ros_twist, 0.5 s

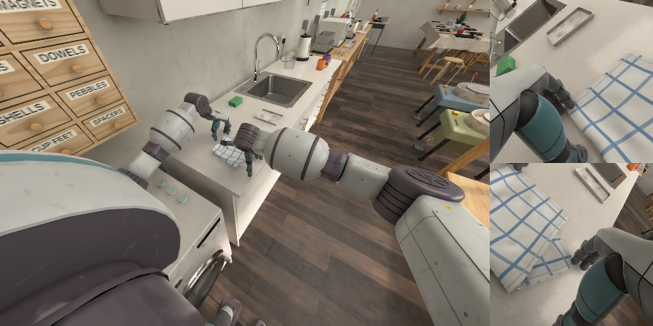R 571 287 936, -7 -13 -99, 98 20 -10, 105, tips 22 -5 154, 29 121 154, 6 121 154. L 663 565 934, -7 0 -100, -99 9 7, 68, tips 21 -14 153, 30 -102 155, 6 -102 154. Head 33 49. Camera 109 42 1534, 55 36 -75, 54 -84 0

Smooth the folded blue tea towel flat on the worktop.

right_twist: {linear: {x: -0.004, y: -0.011, z: 0.000}, angular: {x: 0.00, y: 0.00, z: 0.00}}
right_gripper: {position: 0.104}
right_thumb: {thumb_x: 0.000, thumb_y: 0.000, thumb_z: 0.000}
right_index: {index_x: 0.003, index_y: -0.002, index_z: 0.001}
right_middle: {middle_x: 0.000, middle_y: 0.000, middle_z: 0.000}
left_twist: {linear: {x: 0.030, y: 0.009, z: 0.000}, angular: {x: 0.00, y: 0.00, z: 0.00}}
left_gripper: {position: 0.069}
left_thumb: {thumb_x: 0.000, thumb_y: 0.000, thumb_z: 0.000}
left_index: {index_x: 0.000, index_y: 0.000, index_z: 0.000}
left_middle: {middle_x: 0.000, middle_y: 0.000, middle_z: 0.000}
head: {pan: 0.00, tilt: 0.00}
